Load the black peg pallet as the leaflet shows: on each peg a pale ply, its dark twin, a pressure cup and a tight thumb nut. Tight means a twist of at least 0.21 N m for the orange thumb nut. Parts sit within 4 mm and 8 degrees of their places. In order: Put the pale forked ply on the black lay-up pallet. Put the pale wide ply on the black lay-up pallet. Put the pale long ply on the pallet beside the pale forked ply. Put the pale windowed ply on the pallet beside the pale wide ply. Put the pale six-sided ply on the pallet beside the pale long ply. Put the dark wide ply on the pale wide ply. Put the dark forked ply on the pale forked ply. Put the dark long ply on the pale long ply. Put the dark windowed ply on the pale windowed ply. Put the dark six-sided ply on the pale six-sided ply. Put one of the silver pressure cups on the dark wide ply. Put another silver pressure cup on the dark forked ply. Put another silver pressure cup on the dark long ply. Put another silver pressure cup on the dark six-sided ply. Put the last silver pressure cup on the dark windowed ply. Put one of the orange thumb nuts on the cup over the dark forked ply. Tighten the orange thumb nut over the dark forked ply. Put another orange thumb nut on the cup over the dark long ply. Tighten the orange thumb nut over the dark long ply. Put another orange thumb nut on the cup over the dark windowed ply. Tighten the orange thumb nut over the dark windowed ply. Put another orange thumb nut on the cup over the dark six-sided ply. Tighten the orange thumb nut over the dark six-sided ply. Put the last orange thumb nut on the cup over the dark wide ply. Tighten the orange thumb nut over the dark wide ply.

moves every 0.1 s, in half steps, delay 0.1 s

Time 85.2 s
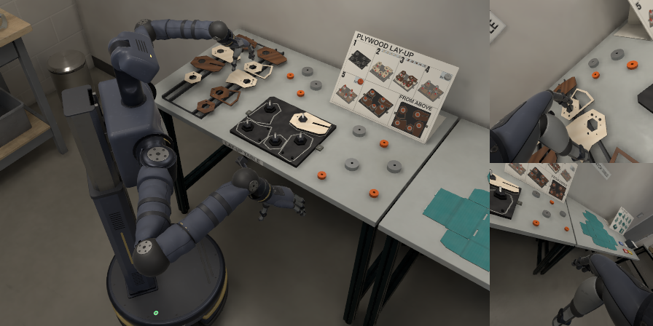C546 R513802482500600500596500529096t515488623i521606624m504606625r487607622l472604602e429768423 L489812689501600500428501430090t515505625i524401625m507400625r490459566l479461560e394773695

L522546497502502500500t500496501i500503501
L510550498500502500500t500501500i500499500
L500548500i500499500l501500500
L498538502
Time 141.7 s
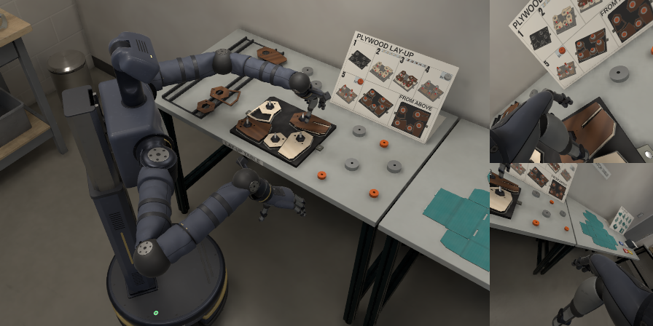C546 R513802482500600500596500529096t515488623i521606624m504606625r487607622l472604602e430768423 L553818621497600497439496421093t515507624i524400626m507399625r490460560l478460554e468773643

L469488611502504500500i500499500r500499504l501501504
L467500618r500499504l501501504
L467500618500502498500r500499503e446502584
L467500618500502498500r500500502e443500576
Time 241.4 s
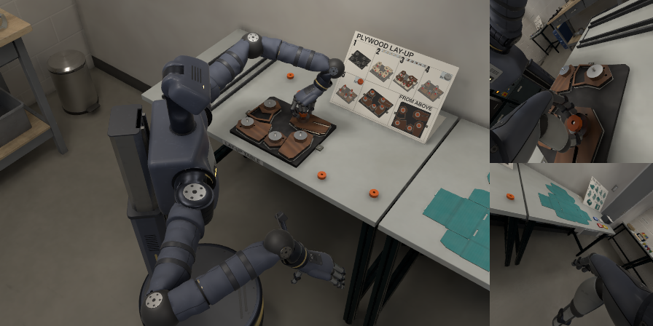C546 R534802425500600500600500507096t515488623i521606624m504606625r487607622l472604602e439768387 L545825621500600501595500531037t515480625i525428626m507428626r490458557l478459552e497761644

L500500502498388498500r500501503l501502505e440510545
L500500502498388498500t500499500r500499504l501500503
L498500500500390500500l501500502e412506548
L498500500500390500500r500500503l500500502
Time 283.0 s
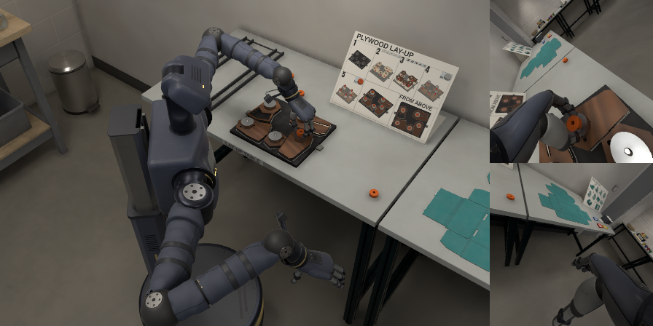C546 R534802425500600500600500507096t515488623i521606624m504606625r487607622l472604602e439768387 L540825594500600500436500577024t515474624i524435626m507435625r490458556l478458551e463765661

L500500500500582500500e544524490
L498500500500590500500
L498500500500598500500
L498500500500606500500
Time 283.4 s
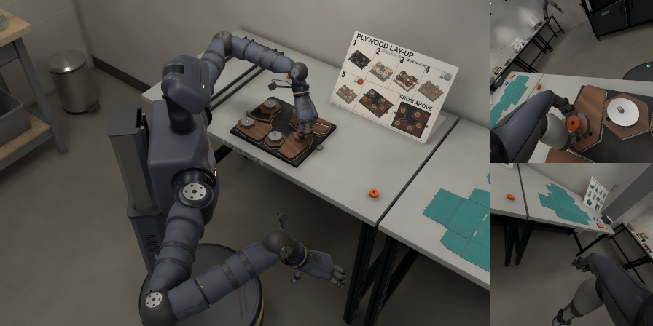C546 R534802425500600500600500507096t515488623i521606624m504606625r487607622l472604602e439768387 L540825594500600500488500599024t516474624i524435626m507435625r490458556l478458551e471768659

L500500500500608500500
L500500502500608500500e586494450
L498500502500610500500e584486444
L500500500502610500500e576486443
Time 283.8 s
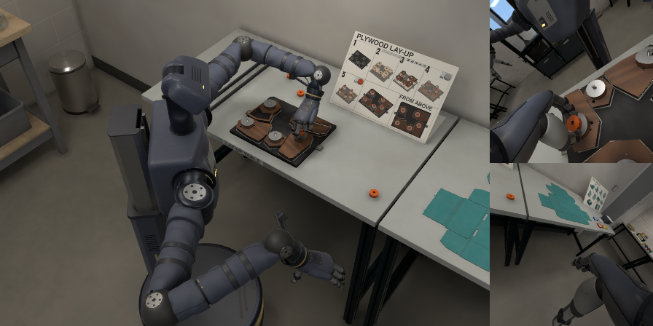C546 R534802425500600500600500507096t515488623i521606624m504606625r487607622l472604602e439768387 L540825594500600499573500569024t516474624i524435626m507435625r490458556l478458551e493768647

L500500500502608500500t499482495r500499499
L500500502502608500500e552484450
L500500502502610500500e542464452
L500500500502608498500e532452457
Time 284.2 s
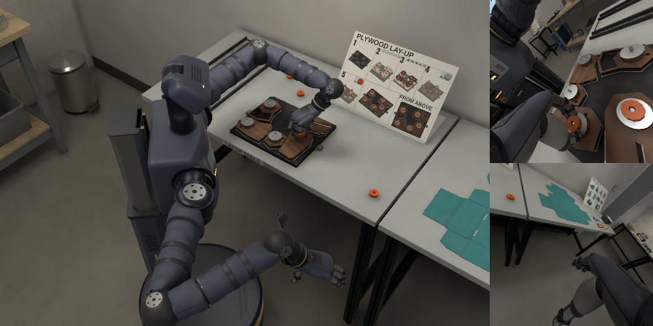C546 R534802425500600500600500507096t515488623i521606624m504606625r487607622l472604602e439768387 L540825594500600499600500493024t515474624i524435626m507435625r490457556l478458551e505763636

L500500500502596498500e519460469
L500500500500580500500e511460476
L500500500500548500500
L500500500
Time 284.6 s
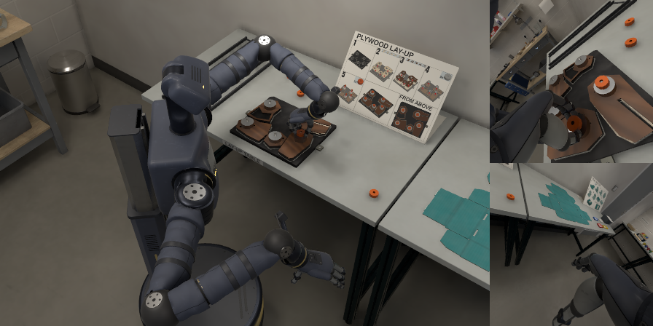C546 R534802425500600500600500507096t515488623i521606624m504606625r487607622l472604602e439768387 L540825594499600500579500439024t515474624i524435626m507435625r490457555l478458551e508756631

hold
hold
Lt500490498i499506499m500504499
L500498500500494500500t500499500i500501500m500501500e500492498
L500500500500480500500t500501500i500499500m500499500
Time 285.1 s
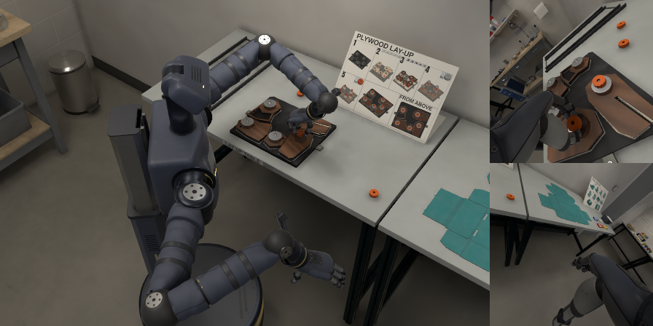C546 R534802425500600500600500507096t515488623i521606624m504606625r487607622l472604602e439768387 L540825594500600500580500440026t515475625i524434626m507435626r490457555l478458551e508755631

L500500500500462500500t500502500i500498500m500498500
L500500500500432500500t500503499i500496499m500497499
L500500500500404500500t500506499i500492499m500493499r500501502l500501501e483510523
L500500500500392500500t500503500i500494500r500502504l500502504
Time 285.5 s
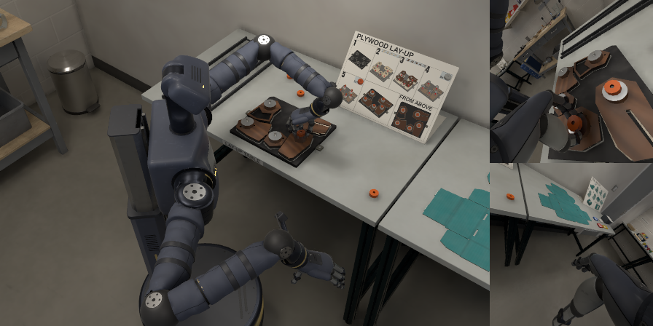C546 R534802425500600500600500507096t515488623i521606624m504606625r487607622l472604602e439768387 L540825594500600500599500486035t514479624i524429626m507430625r490457556l478458551e506757634

L500500502500390498500i500497500m500497500r500502507l501502506e462510544
L498500502500390500500t501499501l501501504
L498500500498388500500e436504557
L500500500498388498500r500500502l500500502
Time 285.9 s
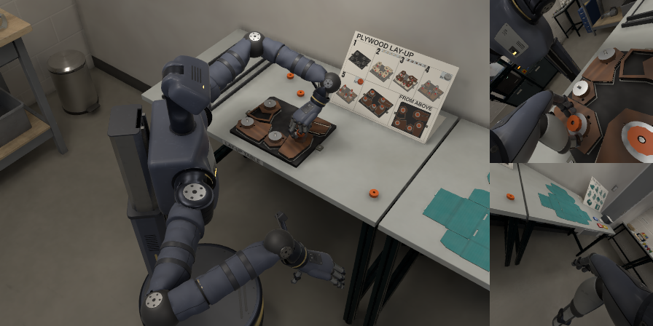C546 R534802425500600500600500507096t515488623i521606624m504606625r487607622l472604602e439768387 L540825594500600500576500565039t515480625i524426626m507427625r490460563l478460556e496759644

L500498500500390498500r500500502
L498498500500390500500r500500502e410504554
L500500500498390498500i500501500r500500502l501500501
L500500500498398498500
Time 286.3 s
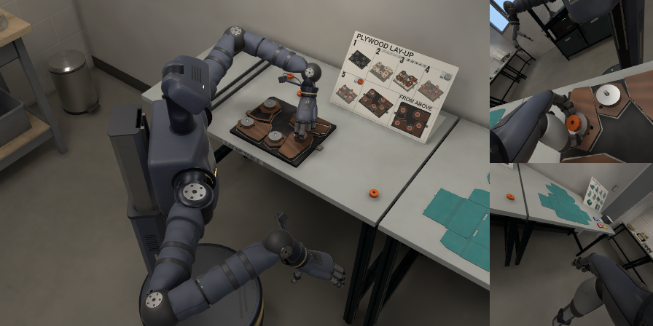C546 R534802425500600500600500507096t515488623i521606624m504606625r487607622l472604602e439768387 L540825594499600501501499600038t515480625i524427626m507427625r490460565l478460558e477760656

L498500500500408498500l500500501e427500527
L500498500500416498500l500501501
L500498498500424498500
L498500498500430500500e466518511
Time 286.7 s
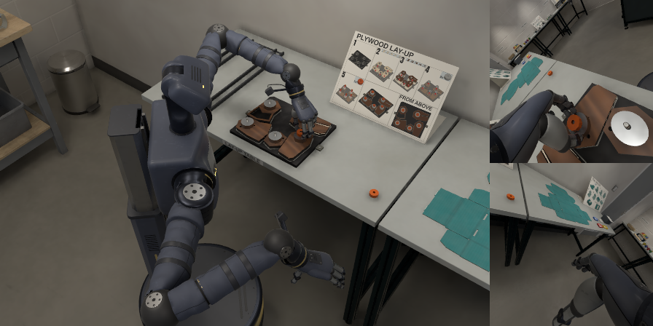C546 R534802425500600500600500507096t515488623i521606624m504606625r487607622l472604602e439768387 L540825594500600500446500584038t515480625i524427626m507427625r490460566l478461559e466760659

L500500498498430500500e474528511
L500500500500430500500e488526507
L500500500500428500500e506522500
L500500500500426500500
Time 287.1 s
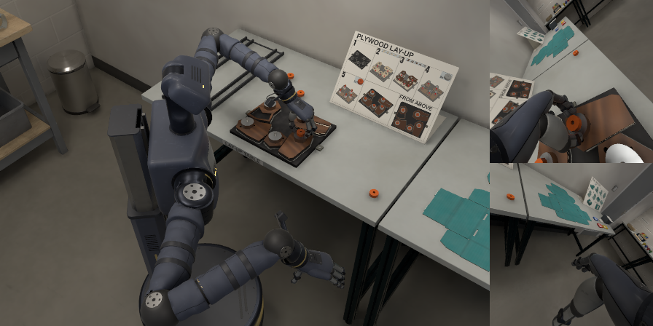C546 R534802425500600500600500507096t515488623i521606624m504606625r487607622l472604602e439768387 L540825594500600500411500545038t515480625i524427626m507427625r490460566l478461560e461765661

L502500500500420500500
L502500500502412500500
L502500500502404500500
L502500500500394500500e606472451
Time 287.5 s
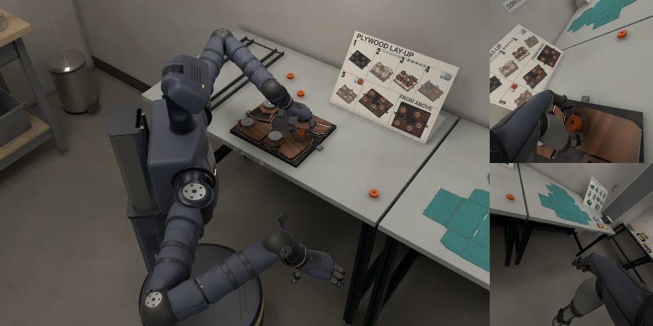C546 R534802425500600500600500507096t515488623i521606624m504606625r487607622l472604602e439768387 L540825594500600500401500483038t515480625i524427626m507427625r490460566l478461560e470765659

L500500500500390502500
L500498502502388502500
L500500500502388502500e595472426
L498502500502390504500e579444421
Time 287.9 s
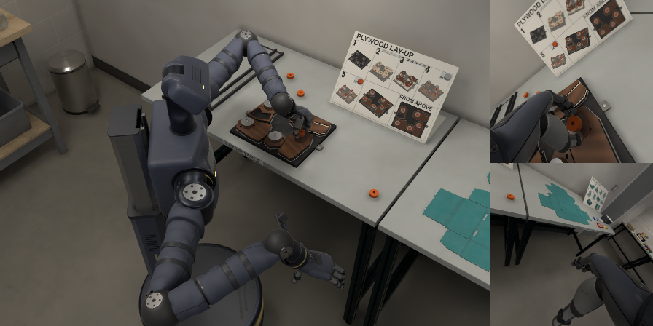C546 R534802425500600500600500507096t515488623i521606624m504606625r487607622l472604602e439768387 L540825594501600498447499415038t515480625i524427626m507427625r490460566l478461560e492761648

L498500500502398504500e557440428
L498498500502412502500e538452442
L500498500502444502500
L500498502500478502500
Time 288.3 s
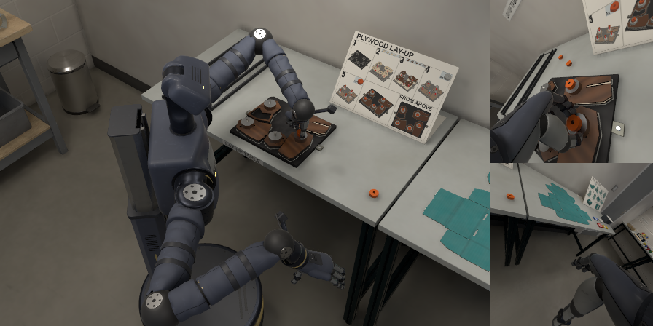C546 R534802425500600500600500507096t515488623i521606624m504606625r487607622l472604602e439768387 L540825594501600500514500401038t515480625i524427626m507427625r490460566l478461560e505751633

hold
hold
Lt500497500i500502500m500501500
L500498500500502500500t500494500i500506500m500505500
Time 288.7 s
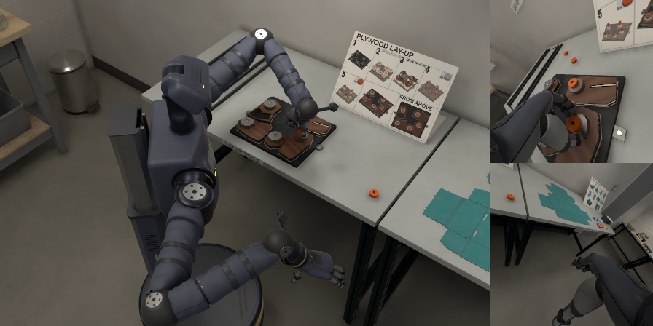C546 R534802425500600500600500507096t515488623i521606624m504606625r487607622l472604602e439768387 L540825594500600500519500402038t515480625i524427626m507427625r490460566l478461560e505750632

L498498500500504500500t500494500
L498500502500506500500t500494500i500506500m500505500
L500500502500508500500t500500499i500506500m500505500
L500500500500514500500i500506500m500505500e498492498
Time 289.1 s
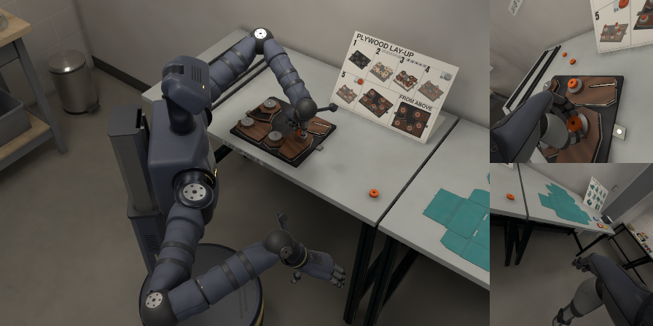C546 R534802425500600500600500507096t515488623i521606624m504606625r487607622l472604602e439768387 L540825594500600500515500401027t515476625i524434626m507433625r490460566l478461560e505750633

L500500500500530500500t500496499i499502499m499500500
L500500500500548500500t500483497i498506498m499504498r500500499l500500499
L500500500500574500500t501473492i498511496m499509496r500500497l501500497
L500500502500596500500t502467488i498516494m500513494e450494546
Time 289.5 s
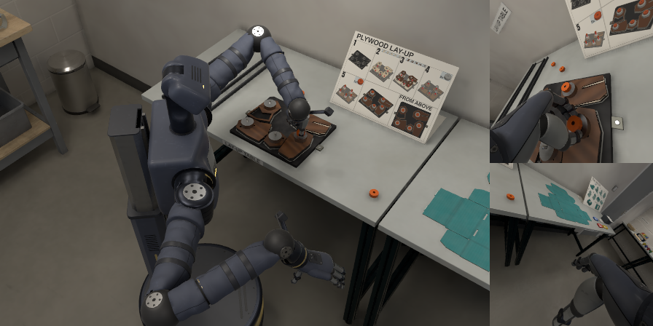C546 R534802425500600500600500507096t515488623i521606624m504606625r487607622l472604602e439768387 L540825594500600500486500401025t516474625i524435626m506435625r490460565l478461559e503749634

L500500502500604500500r500500497l501499497
L500500502500606498500t502469489r500500497l501499497e417532574
L502500502498606498500
L502500502500606500500r500500497l500500498
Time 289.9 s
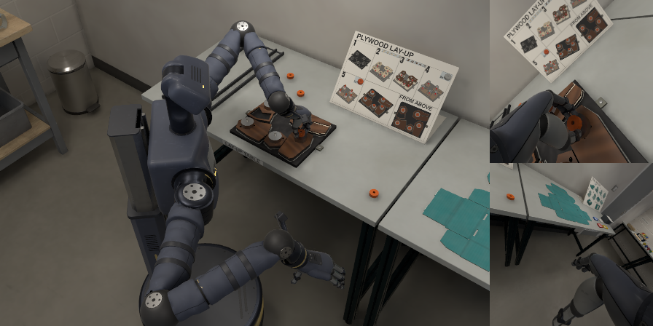C546 R534802425500600500600500507096t515488623i521606624m504606625r487607622l472604602e439768387 L540825594499600500414499449023t515474625i525436625m506435624r490460561l479460555e483753651

L500500502500600498500
L500500500498594498500i497515495m499512495r500499497l500500498
L502500500498586498500e435524523
L502500502500578500500
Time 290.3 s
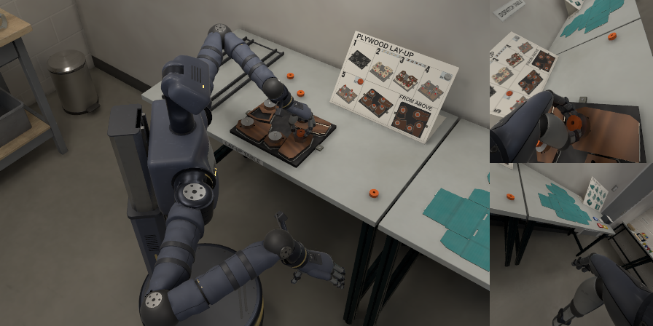C546 R534802425500600500600500507096t515488623i521606624m504606625r487607622l472604602e439768387 L540825594499600500402499518023t515473624i524436625m506435624r490459558l479460552e465761660

L502500502500574500500i497516495r500499498l500499499
L502500500498570500500e488522505
L502500502498570498500e496526504
L502500502498572498500r499498499l500499499e512524499
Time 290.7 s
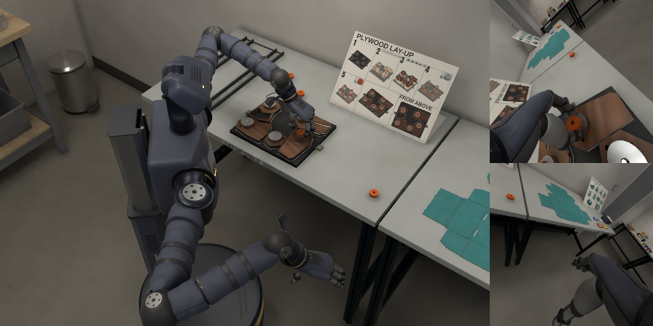C546 R534802425500600500600500507096t515488623i521606624m504606625r487607622l472604602e439768387 L540825594500600501421499561023t515473624i524436626m506435624r490458556l478459551e462763661

L504500500498574500500
L502500500498580500500e542518490
L502500500498588500500
L502500498498596502500
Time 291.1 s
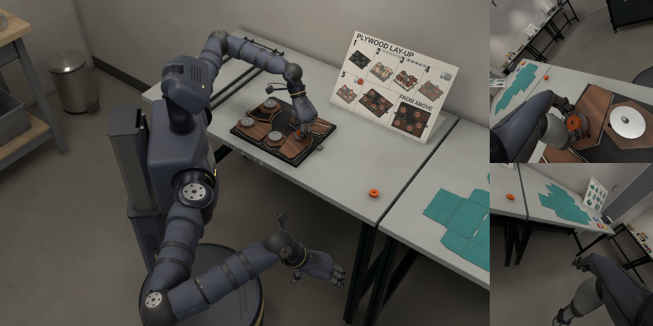C546 R534802425500600500600500507096t515488623i521606624m504606625r487607622l472604602e439768387 L540825594501600500477500597023t516473625i524435626m505435625r490457556l478458551e470768659

L502500498500604502500
L500500498500606500500
L500500498500604502500e584496452
L498500498500598502500
